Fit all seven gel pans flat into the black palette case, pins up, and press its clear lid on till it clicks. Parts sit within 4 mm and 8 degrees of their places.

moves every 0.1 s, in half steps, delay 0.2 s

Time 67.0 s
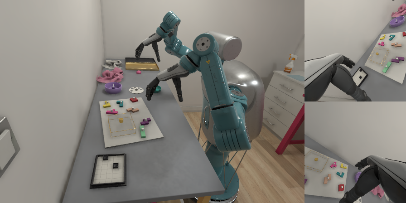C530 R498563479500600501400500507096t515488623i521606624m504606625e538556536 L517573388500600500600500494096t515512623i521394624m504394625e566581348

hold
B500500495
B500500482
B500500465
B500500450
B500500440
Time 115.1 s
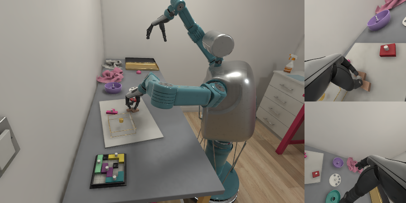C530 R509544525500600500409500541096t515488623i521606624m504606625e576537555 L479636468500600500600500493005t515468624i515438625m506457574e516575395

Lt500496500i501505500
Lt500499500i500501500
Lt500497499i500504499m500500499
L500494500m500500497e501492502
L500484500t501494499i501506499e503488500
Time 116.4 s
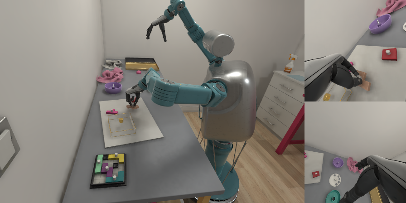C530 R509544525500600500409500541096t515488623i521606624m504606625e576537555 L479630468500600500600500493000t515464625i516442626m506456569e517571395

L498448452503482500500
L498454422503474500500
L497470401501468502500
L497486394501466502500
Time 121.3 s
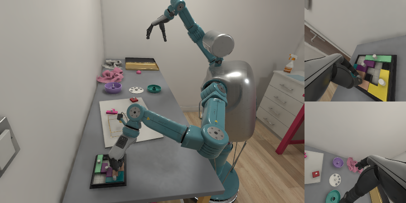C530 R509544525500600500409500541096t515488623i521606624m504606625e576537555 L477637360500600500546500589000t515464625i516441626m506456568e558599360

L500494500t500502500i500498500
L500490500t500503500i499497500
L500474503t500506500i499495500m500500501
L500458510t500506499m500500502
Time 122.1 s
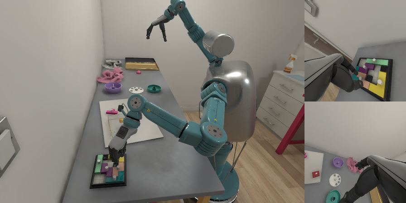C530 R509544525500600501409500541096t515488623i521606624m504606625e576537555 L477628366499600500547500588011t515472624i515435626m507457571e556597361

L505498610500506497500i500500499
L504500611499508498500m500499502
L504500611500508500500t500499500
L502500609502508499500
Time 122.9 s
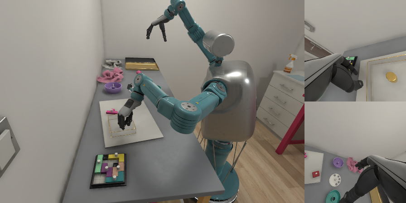C530 R509544525500600501409500541096t515488623i521606624m504606625e576536555 L477626412500600500557500582011t515471624i515435625m507456575e535583372

L502498609502508499500e445464574
L502496609502508499500e449468579
L501498610502508499500e452470587
L499500612500508500500e463460596
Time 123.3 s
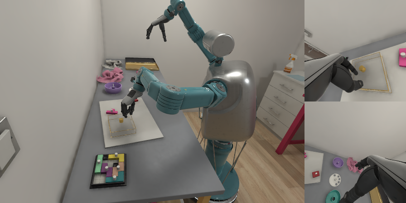C530 R509544525500600501409500541096t515488623i521606624m504606625e576536555 L477625436500600500561500579011t515471624i515435625m507456575e522574387

L502500609501508502500e469464597
L503498606501508502500e473478596
L504502605502508499500e479490597
L503504606502508499500e487484598
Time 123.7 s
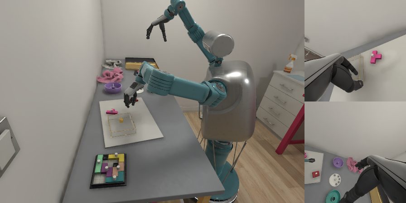C530 R509544525500600501409500541096t515488623i521606624m504606625e576537555 L477625459500600499565501576011t515471624i515435625m507456575e513566407

L501502608501508502500e496480604
L501500608501508502500e501490600
L500506603e502508595
L498518593500504500500e504518588
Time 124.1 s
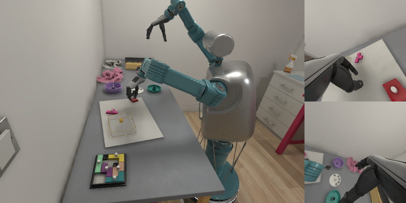C530 R509544525500600501409500541096t515488623i521606624m504606625e576537555 L478626483500600499569501572011t515471624i515435625m507456575e509563429

L498534563500504500500e504520564
L502544533
L501540512
L501532502
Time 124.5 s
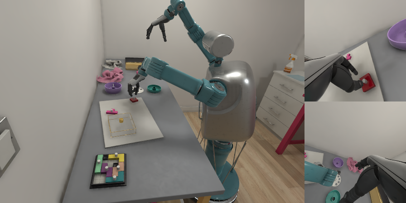C530 R509544525500600501409500541096t515488623i521606624m504606625e576537555 L477631499500600499571500570011t515471624i515435625m507456575e510566447

L500518500
hold
hold
hold
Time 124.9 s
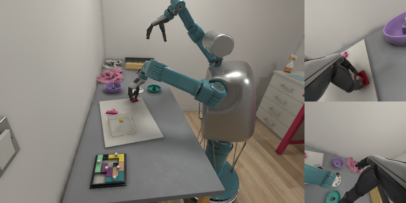C530 R509544525500600501409500541096t515488623i521606624m504606625e576537555 L478637500500600500571500570011t515471624i515435625m507456575e509570449

Lt500496500i500504500
hold
Lt500496500
Lt500496500i501504500
Li501504500
Lt500496500
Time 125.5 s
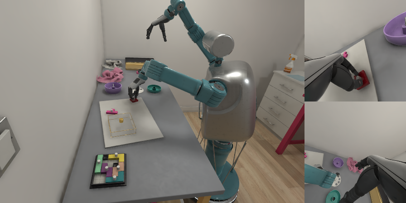C530 R509544525500600500409500541096t515488623i521606624m504606625e576537555 L478637500500600500571500570005t515468624i515438625m507456575e509570449

Lt500496500i500504500
Lt500498499i500502499m500500499
Lt500497499i500503499m500500497
Lt500495499i501505499
L500496500m500500497
L500490500m500500497
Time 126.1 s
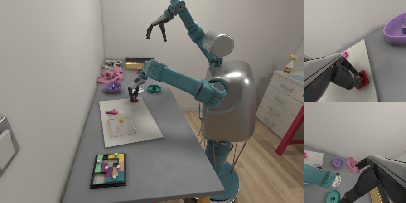C530 R509544525500600500409500541096t515488623i521606624m504606625e576537555 L478636500500600500571500570001t515465624i516441625m507456574e509570449

L500480500
L499468498
L499470498
hold
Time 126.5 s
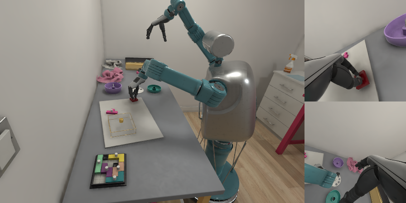C530 R509544525500600500409500541096t515488623i521606624m504606625e576537555 L478634500500600500571500570001t515465625i516442626m507456570e509569449

hold
Lm500500499
L500500500
L499486496
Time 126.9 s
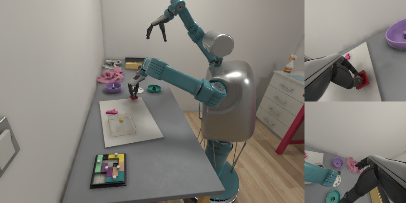C530 R509544525500600500409500541096t515488623i521606624m504606625e576537555 L477631500500600500571500570001t515465625i516442626m507456570e510567448

L498460487500502500500
L495448462500504500500
Re500500500 L492452427498508501500e502464424
L489466402498508501500
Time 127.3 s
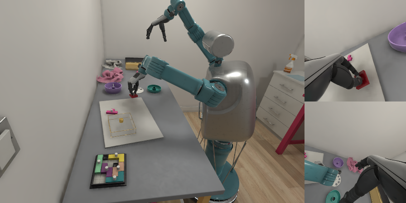C530 R509544525500600500409500541096t515488623i521606624m504606625e576537555 L477625498500600500572500569001t515465625i516442626m507456569e510565447

L487482393498508501500
L486494392497510500500
L486500392497510500500e516504392
L485500390498510501500e525508391
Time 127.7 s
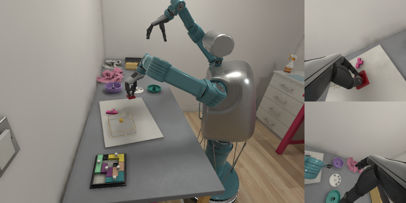C530 R509544525500600500409500541096t515488623i521606624m504606625e576537555 L475619477498600499576502565001t515465625i516442626m507456569e511560427

L488498388498510501500e532516391
L488500388496510501500e539522393
L489500389496508501500
L491500388497508500500
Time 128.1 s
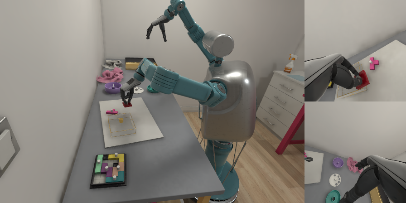C530 R509544525500600500409500541096t515488623i521606624m504606625e576537555 L472619453498600498581503558001t515465625i516442626m507456569e516562403

L491502388498510501500
L489502389498510501500
L488500391497510502500
L483500391497510502500
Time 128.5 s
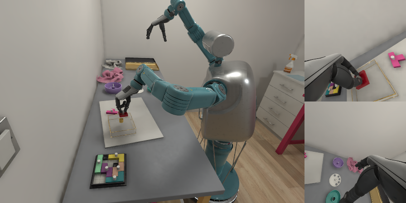C530 R509544525500600500409500541096t515488623i521606624m504606625e576537555 L470619429497600497585504552001t515465625i516442626m507456569e527571382

L482500390498508501500
L484500388498508501500
L486498389497510502500
L486498389497510502500
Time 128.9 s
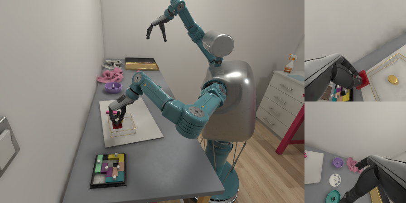C530 R509544525500600500409500541096t515488623i521606624m504606625e576537555 L467619405496600496588506546001t515465625i516442626m507456569e540585368

L486498389497510502500
L486500389497510502500t501496498
L488498388497510502500
L489498392498510501500
